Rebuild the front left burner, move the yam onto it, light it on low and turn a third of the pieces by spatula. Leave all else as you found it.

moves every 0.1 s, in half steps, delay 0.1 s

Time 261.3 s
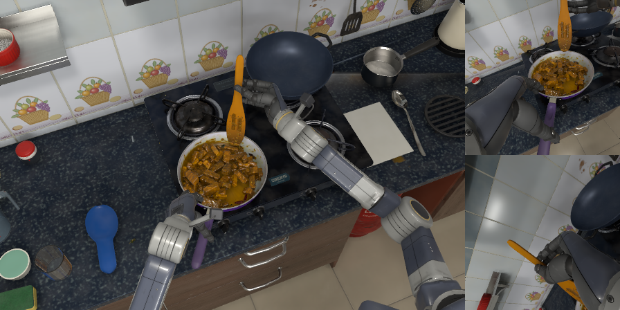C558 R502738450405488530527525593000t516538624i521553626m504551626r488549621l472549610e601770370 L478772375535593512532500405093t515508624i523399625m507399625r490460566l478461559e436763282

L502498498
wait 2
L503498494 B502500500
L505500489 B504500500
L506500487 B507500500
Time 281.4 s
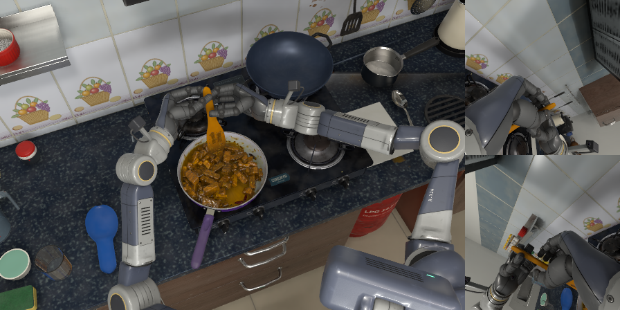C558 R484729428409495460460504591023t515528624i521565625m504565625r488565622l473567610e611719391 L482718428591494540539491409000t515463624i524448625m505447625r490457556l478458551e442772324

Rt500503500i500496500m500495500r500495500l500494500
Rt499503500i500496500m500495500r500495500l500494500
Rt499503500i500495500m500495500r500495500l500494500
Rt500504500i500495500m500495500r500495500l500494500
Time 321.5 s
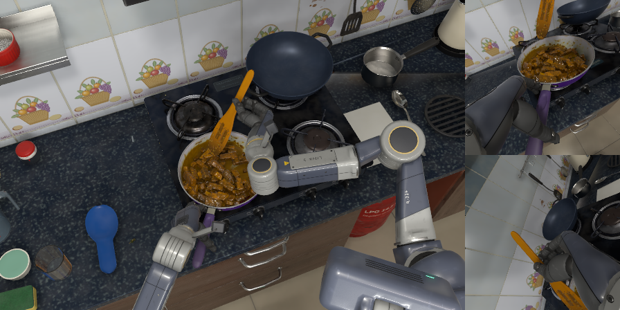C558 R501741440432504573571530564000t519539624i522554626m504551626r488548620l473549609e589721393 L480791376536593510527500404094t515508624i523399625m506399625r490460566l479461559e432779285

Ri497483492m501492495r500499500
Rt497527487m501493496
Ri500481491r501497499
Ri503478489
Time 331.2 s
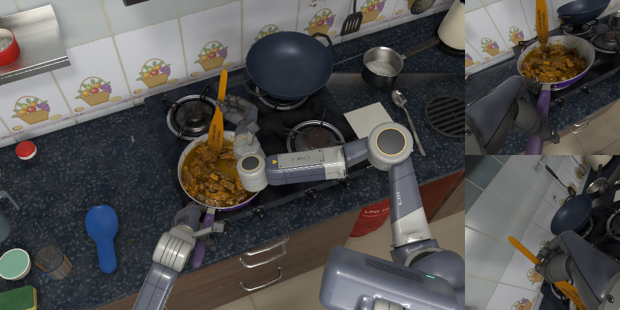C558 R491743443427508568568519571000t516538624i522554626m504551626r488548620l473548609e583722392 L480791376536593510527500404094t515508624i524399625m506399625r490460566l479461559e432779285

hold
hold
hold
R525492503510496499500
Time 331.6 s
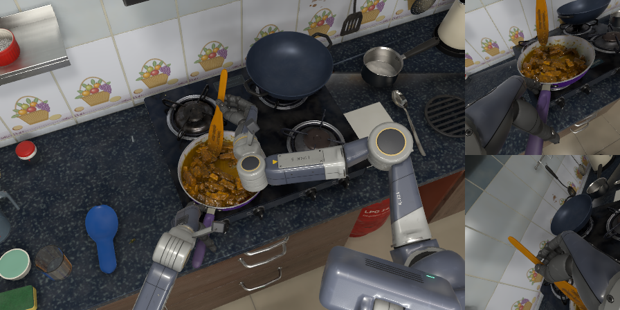C558 R491743443427508568568519571000t516538624i522554626m504551626r488548620l473548609e583722392 L480791376536593510527500404094t515508624i524398625m506399625r490460566l479461559e432779285

R547488508522490499500
R558486511526488499500
R556490509526488499500
R547504506524490499500 Lt499499499
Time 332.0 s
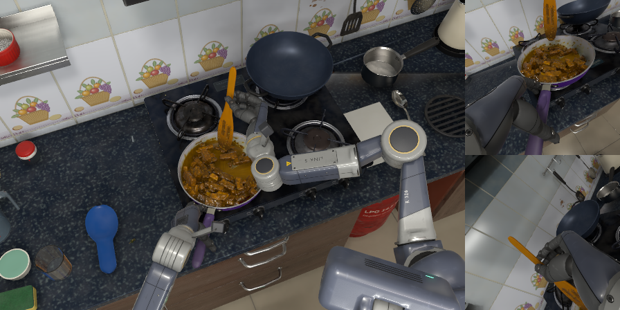C558 R498741444423501564564509576000t516538624i522554626m504551626r488548620l473548609e592720393 L480791376536593510527500404094t515508624i524398625m506399625r490460566l479461559e432779285

R539520505520492497500 Li500501500
R527528507512494498500
R518526512 Lt500501500
R519520520502500500500
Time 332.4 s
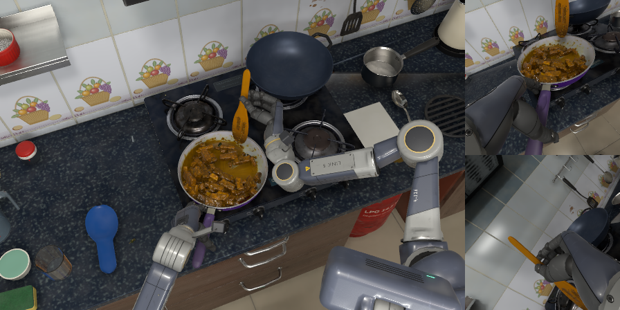C558 R506744446419493559559496581000t516538624i522554626m504551626r488548620l473548609e600722393 L480791376536593510527500404092t515506624i524399625m506399625r490460566l479461559e432779285

R521514525504502498500
R514518514
R502522500t500527487i498482492r501497499
R497524490
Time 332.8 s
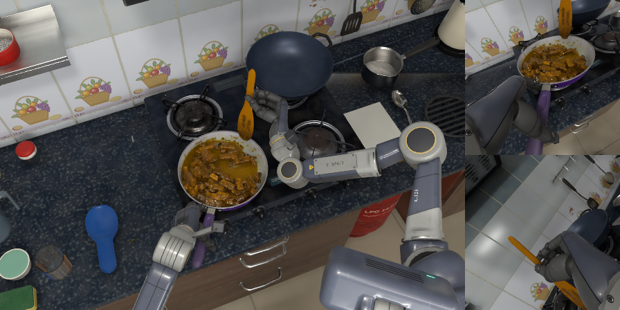C558 R510749450419493559559494580000t516538624i522554626m504551625r488548620l473548609e602725394 L480791376536593510527500404093t515508624i524399625m506399625r490460566l479461559e432779285

R494524489
R496524488498500502500
R501522492495500505500
R501520492487500510500
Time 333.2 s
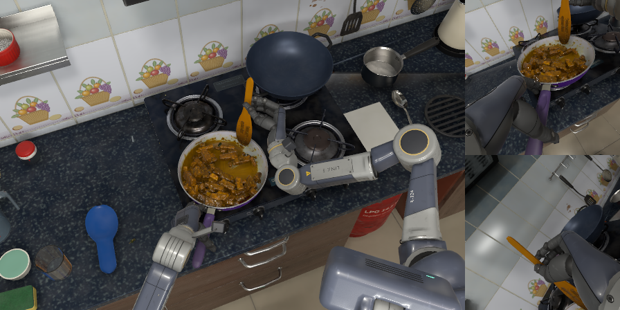C558 R508754448420493559559495580000t517538624i526554626m504551625r488548620l473548609e600728395 L480791376536593510527500404093t515507624i524399625m506399625r490460566l479461559e432779285

R501520494482500514500
R495516495478500517500
R491512495478500517500
R492506497480500515500
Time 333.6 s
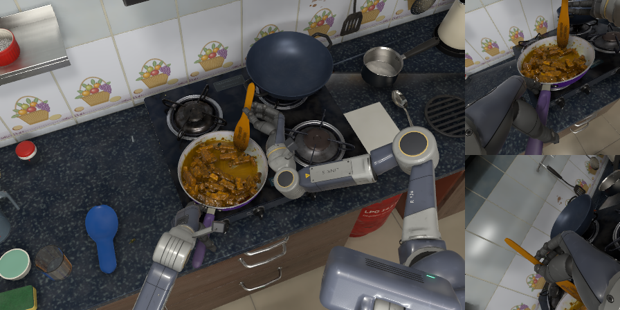C558 R508758448420492560559512580000t516537624i525553625m504551625r488549621l473548609e601732395 L480791376536593510527500404093t515507624i524399625m506399625r490460566l479461559e432779285

R494502501480500515500t500529487r501495497l501499499
R499496504482500514500
R498490502483500512500
R493486495487500510500
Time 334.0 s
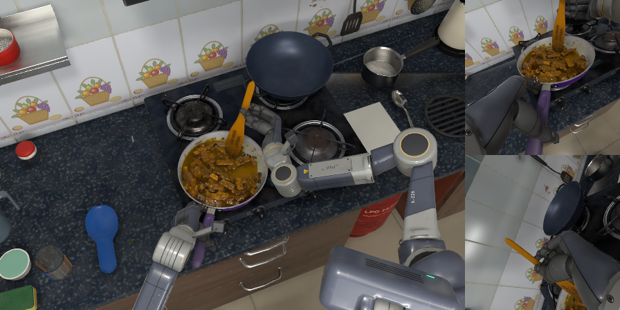C558 R506759448421493561556532576000t516537624i525553625m504551625r489549620l474548608e602733395 L480791376536593510527500404093t515507624i524399625m506399625r490460566l479461559e432779285

R486482488r500496498l501500500
R479484479
R479488479500500500500e480490501
R499500496i494483491r501495498l501500500e494492499
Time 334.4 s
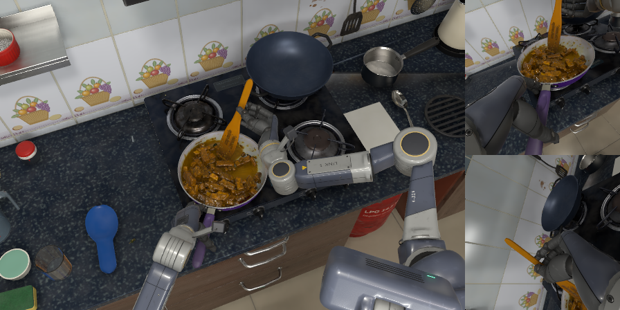C558 R503757446422493562555537575000t516537624i525553625m504551625r488549621l474548609e600733396 L480791376536593510527500404093t515507624i524399625m506399625r490460566l479461559e432779285

R525512519e520506499
R536522528l498501500e530516500
R533526524e524512499
R520524514e514512500 Le496494501
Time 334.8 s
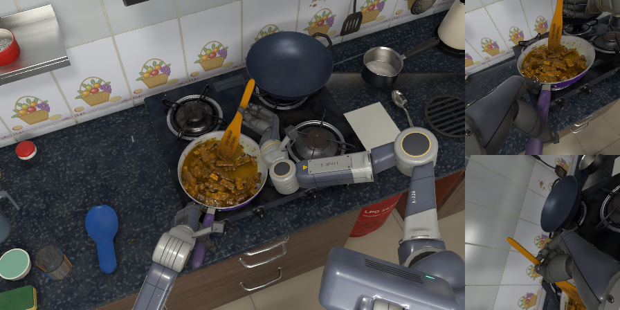C558 R506759448421493562555537575000t515538624i522553625m504551625r488549621l475549609e602733395 L480791376536593510527500404093t515507624i524399625m506399625r490460566l479461559e432779285

R504516501
R493512489
R483506480
R479496479i498479491r500498499
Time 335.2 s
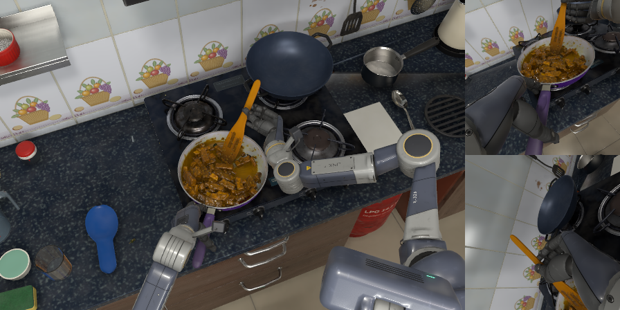C558 R507763450422493562555537575000t516538624i522555626m504551625r489547620l473549609e603735396 L480791376536593510527500404093t515507624i524399625m506399625r490460566l479461559e431778285

R477488479
R479480479
R481474478
R481474480
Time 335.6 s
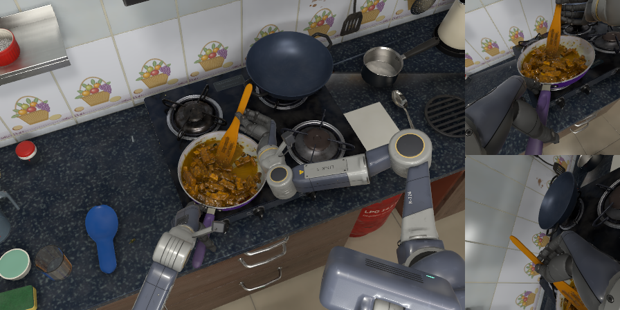C558 R502761446421493561555537575000t516538624i520554626m504551625r488547620l473549609e598735396 L480791376536593510527500404093t515507624i524399625m506399625r490460566l479461559e431778285

R479476479
R477480477
R477484477
R490478485
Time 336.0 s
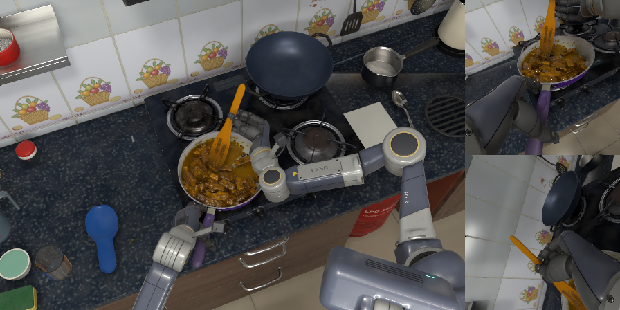C558 R497756441421493561555537575000t516538624i520554626m504551625r488547620l473549609e594733396 L480791376536593510527500404093t515507624i524399625m506399625r490460566l479461559e431778285

R503468494
R512458498
R514452496
R523452487505506495500t500528487m501495498
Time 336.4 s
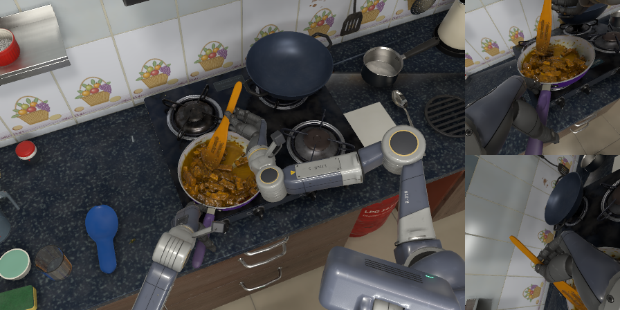C558 R497750439421493562555537575000t516538624i520554626m504551625r488547620l473549609e593729395 L480791376536593510527500404093t515507624i524399625m506399625r490460566l479461559e431778285

R529458478513512490500
R527470476513514490500
R522482481511512493500
R513492488507508495500m500493497
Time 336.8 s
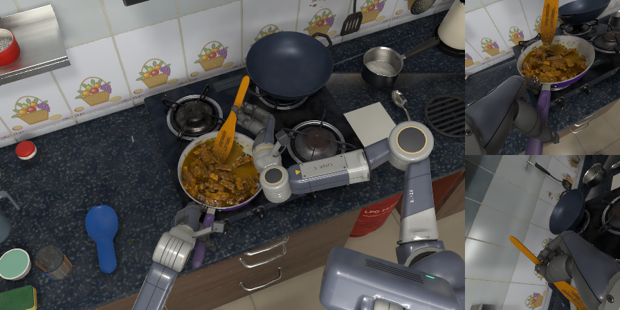C558 R502742436425493566562529573000t515538624i520554626m504551626r488548620l473549609e594723394 L480791376536593510527500404093t515507624i524399625m506399625r490460566l479461559e431778285

hold
hold
hold
hold
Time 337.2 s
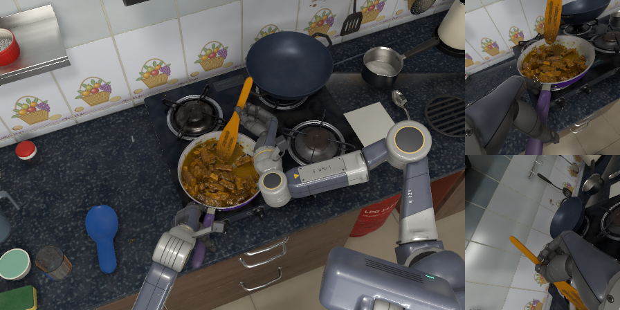C558 R503741435428493569565525571000t515538624i520554626m503551626r488548620l473549609e593722393 L480791376536593510527500404093t515507624i524399625m506399625r490460566l479461559e431778285

hold
hold
hold
hold
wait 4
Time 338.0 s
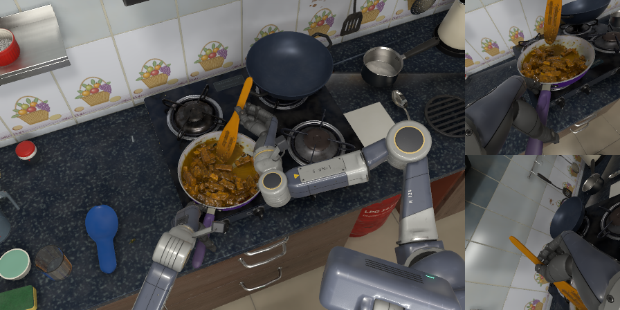C558 R503741435428493569565525571000t515538624i520554626m503551626r488548620l473549609e593722393 L480791376536593510527500404093t515507624i524399625m506399625r490460566l479461559e431778285

hold
hold
hold
Rt499527487m501494497r500498499
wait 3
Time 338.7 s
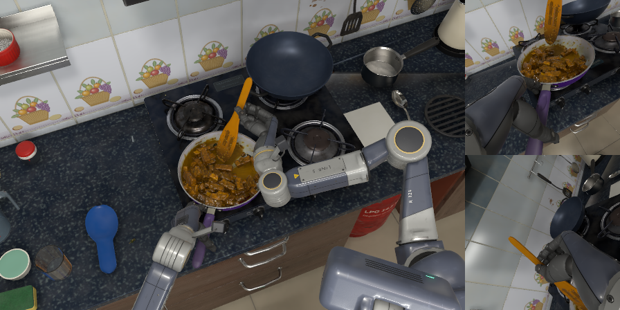C558 R503741435428493569565525571000t514538624i520554626m504551626r488549621l473549609e593722393 L480791376536593510527500404093t515507624i524399625m506399625r490460566l479461559e431778285

hold
hold
hold
hold
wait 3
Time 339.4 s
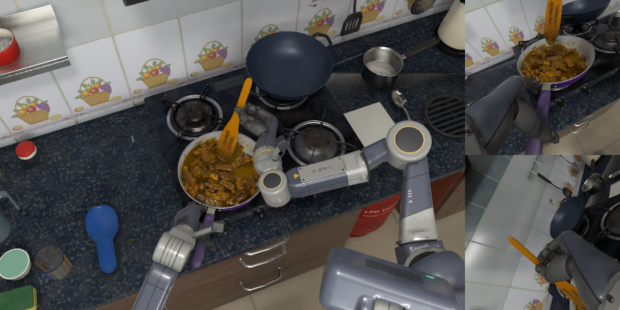C558 R503741435428493569565525571000t514538624i520554626m504551626r488549621l473549609e593722393 L480791376536593510527500404093t515507624i524399625m506399625r490460566l479461559e431778285

hold
hold
hold
hold
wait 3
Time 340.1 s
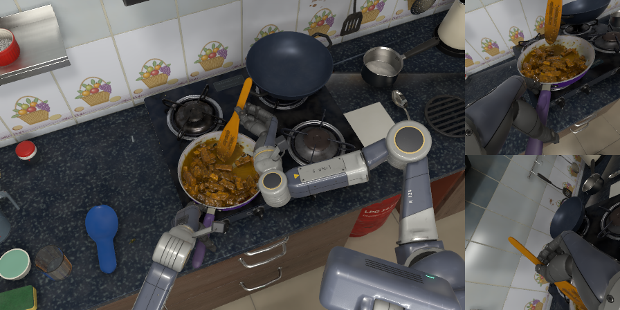C558 R503741435428493569565525571000t514538624i520554626m504551626r488549621l473549609e593722393 L480791376536593510527500404093t515507624i524399625m506399625r490460566l479461559e431778285

hold
hold
hold
hold
hold
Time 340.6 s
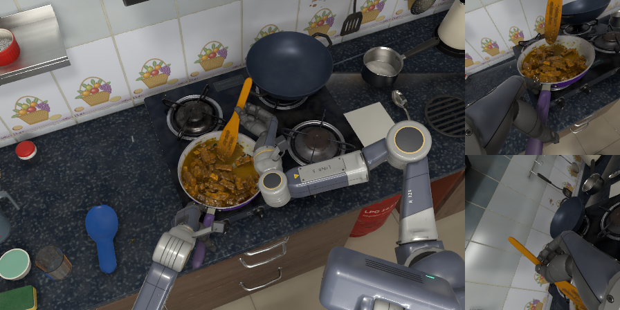C558 R503741435428493569565525571000t514538624i520554626m504551626r488549621l473549609e593722393 L480791376536593510527500404093t515507624i524399625m506399625r490460566l479461559e431778285

hold
hold
hold
R503496496509490507500
R503494492518480514500
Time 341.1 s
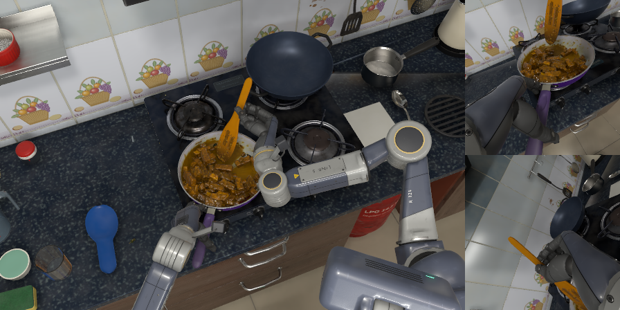C558 R503741435428493569565525571000t514538624i520554626m504551626r488549621l473549609e593722393 L480791376536593510527500404093t515507624i524399625m506399625r490460566l479461559e431778285

R505496491520476518500
R505498493520476518500
R503500496518476516500
R504500498518476516500
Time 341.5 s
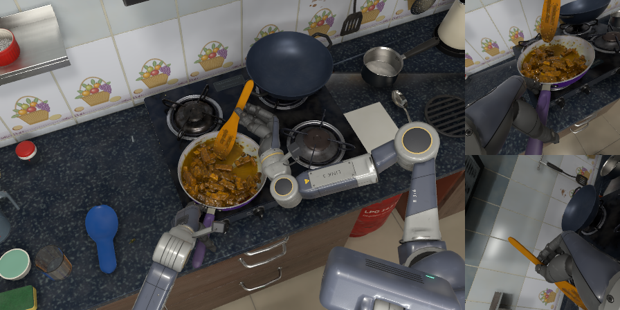C558 R503739433419475554550521584000t514538624i520554626m504551626r488549621l473549609e599725394 L480791376536593510527500404093t515507624i524399625m506399625r490460566l479461559e431778285

R504500499516476516500
R502500504514476514500
R503500506514476514500
R501502506512478513500
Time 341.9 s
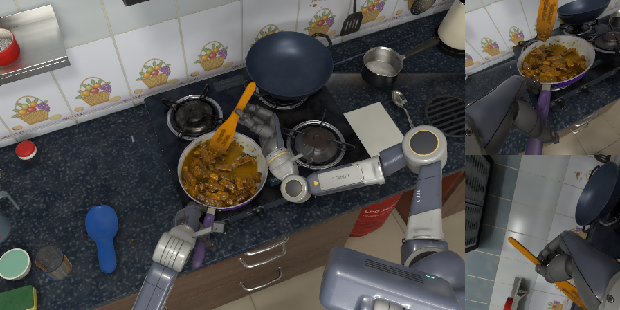C558 R503739433415460535532515594000t514538624i520554626m504551626r488549621l473549609e606730394 L480791376536593510527500404093t515507624i524399625m506399625r490460566l479461559e431778285

R497502508509478511500
R493502511509478509500t501527488r501496498
R492500513509478507500
R490500513509478505500
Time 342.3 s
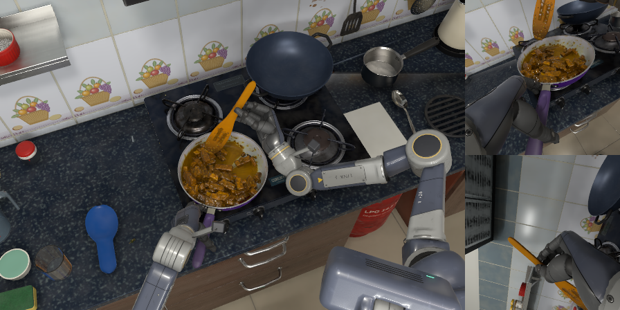C558 R502739434415451517514509599000t514538624i520554626m504551626r488549621l473549609e609735395 L480791376536593510527500404093t515507624i524399625m506399625r490460566l479461559e431778285

R486500514508478503500e492498501
R483500512506478501500e490494501
R479496511506478497500e488496502
R475496511507478495500 Li500499500
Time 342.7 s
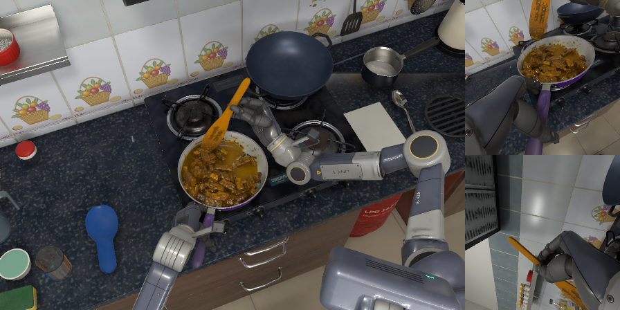C558 R498739437415448499497503600000t514538624i520554626m504551626r488549621l473549609e608735395 L480791376536593510527500404093t515507624i524399625m506399625r490460566l479461559e431778285

R473494512507478493500
R469494510509478491500
R467494506509480491500 Li500501500
R464494503509478489500
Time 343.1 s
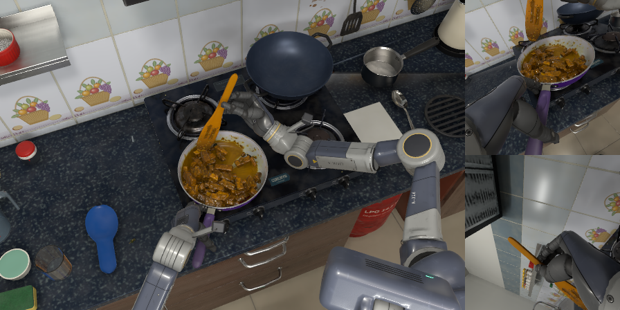C558 R492739439414453482480498598000t514538624i520554626m504551626r488549621l473549609e603733395 L480791376536593510527500404094t515507624i524398625m506399625r490460566l479461559e431779285

R464494499512478486500
R461494497514478486500
R461494495514478486500
R461494493514476484500e451498498
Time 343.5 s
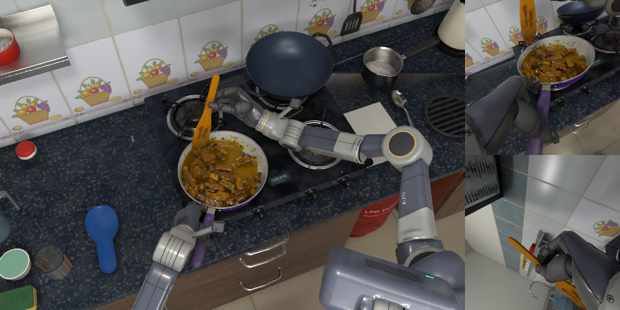C558 R483739439414463463464492593000t514538624i520554626m504551626r488549621l473549609e594730395 L480791376536593510527500404093t515507624i524399625m506399625r490460566l479461559e431779285

R460496487516476484500e453508498
R459500483518478484500e449512497
R459502479520478483500r501497499e443514493
R461504479518478484500e440520492
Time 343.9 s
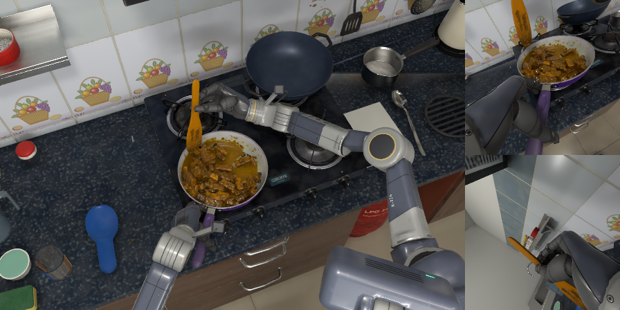C558 R474739436419479445446487583000t514538624i520554626m504551626r488549621l473549609e584730394 L480791376536593510527500404093t515507624i523399625m506399625r490460566l479461559e431778285

R476506485511486491500e457516492
Re479508497
hold
hold
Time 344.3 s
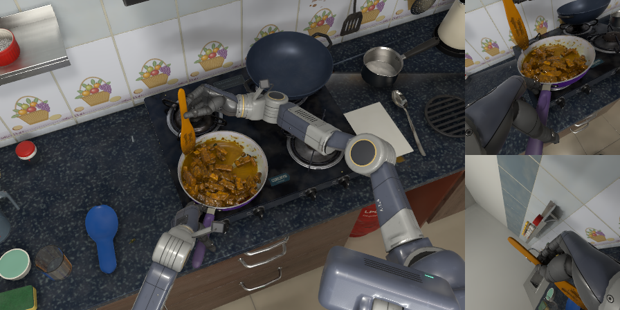C558 R468740433425490435437484576000t514538624i520554626m504551626r488549621l473549609e576732393 L479791376536593510527500404093t515507624i524399625m506399625r490460566l479461559e431778285

hold
hold
hold
R503510496
R503522496e500524502
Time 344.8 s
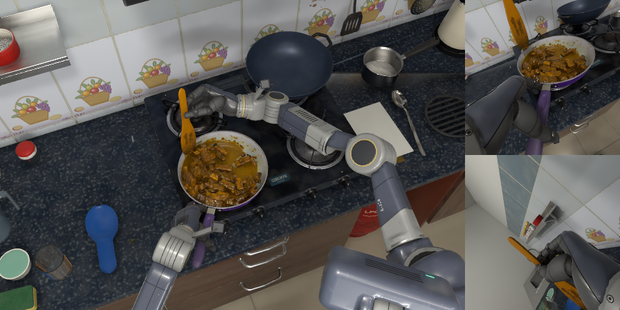C558 R468740433425490435437484576000t514538624i520554626m504551626r488549621l473549609e576732393 L479791376536593510527500404093t515507624i523399625m506399625r490460566l479461559e431778285

R498528500e492538501
R492526503
R488528502
R490528503
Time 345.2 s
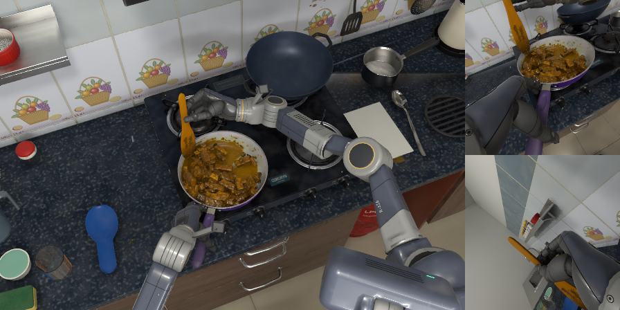C558 R467746433425490435437484576000t514538624i520554626m504551626r488549621l473549609e574738393 L480791376536593510527500404093t515507624i523399625m506399625r490460566l479461559e431778285

R494528501500500498500
R502528500498500496500
R506524499496500497500
R508520501493500495500
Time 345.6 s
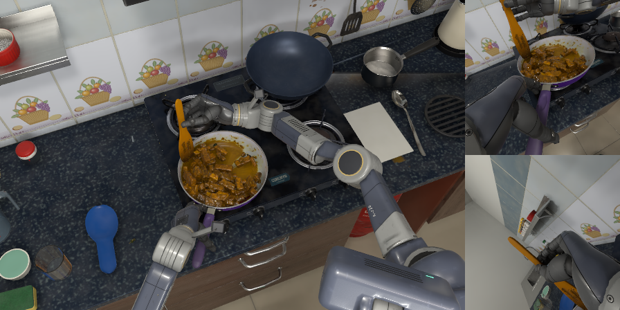C558 R465753434425491435436485576000t514538624i520554626m504551626r488549621l473549609e570743392 L479791376536593510527500404093t515507624i523399625m506399625r490460566l479461559e431778285

R510518501489498491500e506510499
R514518502484496488500e508508501
R518514500484496486500
R518510498486498486500t502527488i500482491m500493496
